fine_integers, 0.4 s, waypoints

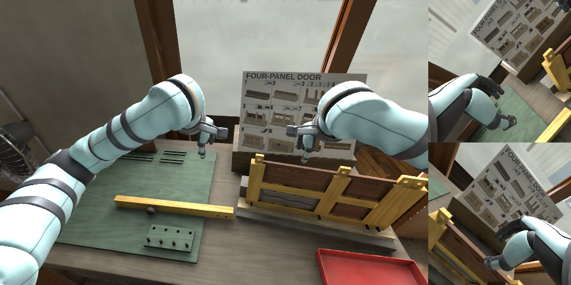R 521 -116 1128, 0 0 -100, 100 0 0, 39, tips 13 13 105, 20 65 106, 5 65 105. L 472 131 1140, 0 0 -100, -100 -1 0, 44, tips 13 -11 104, 20 -67 105, 5 -68 105. Base. Head 14 36. Camera 118 11 1458, 75 20 -63, 25 -97 -2
52071,-11598,112841,-22140,-22214,-4,3923,1301,1338,10454,1960,6510,10561,518,6531,10548,47211,13065,114029,-22260,22132,3,4415,1300,-1083,10432,1972,-6736,10519,546,-6781,10513,0,0,0,2485,6205

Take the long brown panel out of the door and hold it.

52053,-11614,111910,-22137,-22217,1,3172,1301,1838,10454,1960,5910,10561,518,6031,10548,47186,13059,114048,-22255,22127,2,4382,1307,-1077,10432,1969,-6751,10520,543,-6783,10510,4,-6,1,2480,6205
